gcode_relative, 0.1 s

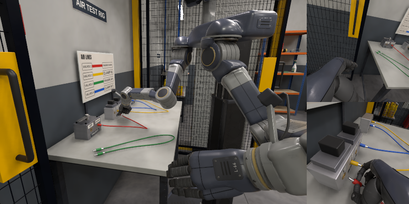R 477 -380 31, 44 -7 -90, -35 -93 -10, 1, tips 19 35 106, 21 57 108, 6 45 62, -10 43 55, -22 42 50. L 257 471 191, -9 -71 -69, -99 13 0, 96, tips 15 12 123, 21 -106 124, 4 -106 125, -13 -107 122, -28 -104 102. Base. Camera 403 766 430, -15 -96 -26, -99 15 0

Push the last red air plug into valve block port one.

T1 G91 G1 X2.4 Y-0.7 Z-0.1 A0.0 B0.0 C0.0 S0.0
